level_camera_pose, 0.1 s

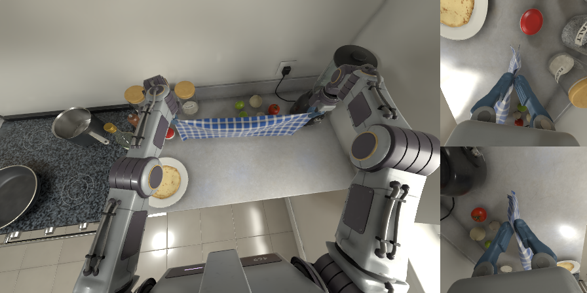R 368 501 340, 0 100 0, 3 0 -100, 2. L -188 526 323, 1 100 0, -2 0 100, 2. Base. Head -7 69. Camera 1656, 0 93 36, 100 0 0
R592625335500600500503500400002 L453631331501600500498500600002 B500500500 E500500

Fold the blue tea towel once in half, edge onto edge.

R594628335500600500504500400004 L455634329501600500497500600000
